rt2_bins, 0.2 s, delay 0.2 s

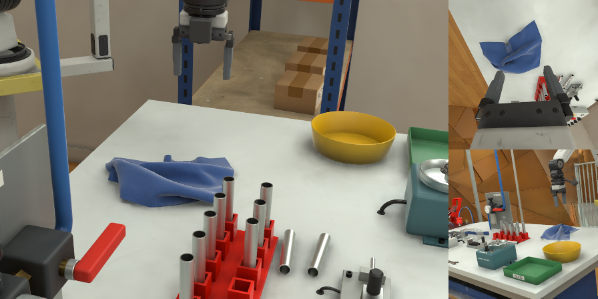R 438 253 1079, 0 0 -100, 61 79 0, 68. Camera 1230 -190 1374, -77 48 -43, 51 86 4

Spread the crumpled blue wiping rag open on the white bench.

0 124 139 115 129 129 104 0
